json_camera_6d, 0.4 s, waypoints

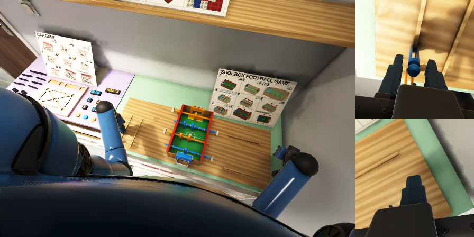R 478 162 739, 28 6 96, 83 49 -27, 0. L -336 62 928, 0 48 88, 96 24 -13, 36. Base. Camera 923, 0 -48 -88
{"right": {"position": [0.478, 0.162, 0.739], "rotation": [0.484, -0.870, -0.094, 0.828, 0.490, -0.274], "gripper": 0.000}, "left": {"position": [-0.336, 0.062, 0.928], "rotation": [0.276, -0.843, 0.461, 0.961, 0.243, -0.129], "gripper": 0.036}, "base": [0.000, 0.000, 0.000]}

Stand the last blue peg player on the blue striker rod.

{"right": {"position": [0.479, 0.162, 0.739], "rotation": [0.484, -0.870, -0.094, 0.828, 0.490, -0.274], "gripper": 0.000}, "left": {"position": [-0.336, 0.065, 0.935], "rotation": [0.274, -0.845, 0.460, 0.962, 0.244, -0.126], "gripper": 0.036}, "base": [0.000, 0.000, 0.000]}
